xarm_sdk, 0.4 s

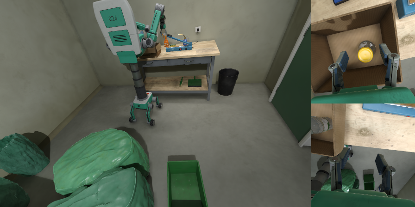R 515 -317 1194, 0 0 -100, 1 -100 0, 61. L 519 -108 1111, 39 0 -92, 1 -100 0, 71. Base. Camera -1514 -950 1606, 71 34 -62, 32 -93 -16
right.set_servo_cartesian([515.2, -317.0, 1194.3, -180.0, -0.1, 0.3])
right.set_gripper_position(447)
left.set_servo_cartesian([518.7, -107.6, 1111.2, -179.9, -23.3, 0.3])
left.set_gripper_position(521)
base.move(0.0, 0.0, 0.0)

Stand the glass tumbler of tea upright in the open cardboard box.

right.set_servo_cartesian([514.9, -316.9, 1194.5, -180.0, -0.1, 0.3])
left.set_servo_cartesian([514.5, -64.7, 1148.2, -180.1, -21.1, 0.3])
left.set_gripper_position(558)
base.move(0.1, 0.1, 0.0)
